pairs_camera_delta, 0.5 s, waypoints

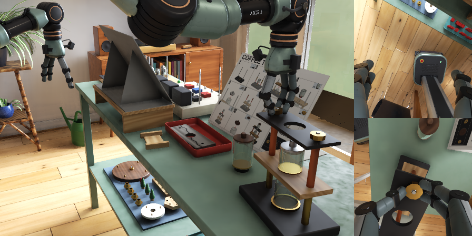R 237 -24 857, 0 94 35, 78 -22 58, 20, tips 0 -19 144, 12 18 145, -12 18 145. L -425 -133 1289, 0 93 36, 77 23 -60, 126, tips 0 75 145, 12 -74 147, -12 -74 147. Base. Camera 525, 0 -93 -36

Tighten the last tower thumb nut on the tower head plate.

R: position x=+1 y=+0 z=+2 rotation rx=+0.0 ry=+43.2 rz=+16.1 grip=-15 thumb thumb_x=+0 thumb_y=+18 thumb_z=-7 index index_x=+0 index_y=-12 index_z=-4 middle middle_x=+0 middle_y=-12 middle_z=-4 | L: position x=+0 y=+0 z=+0 | base forward=+0 left=+0 turn_left=+0.0
